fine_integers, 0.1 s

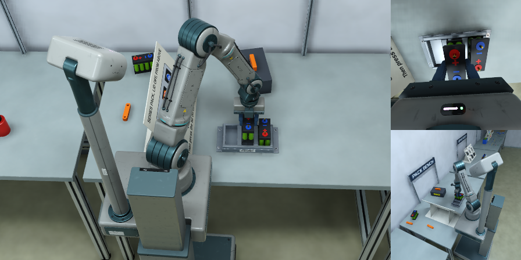R 358 -254 113, 0 0 -100, 3 -100 0, 44. Base. Camera -894 -258 1660, 61 10 -79, 10 -99 -5
35781,-25356,11290,31401,521,-57,4372,0,0,0

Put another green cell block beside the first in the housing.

35710,-25290,10781,31399,509,-45,2970,-2,1,-2
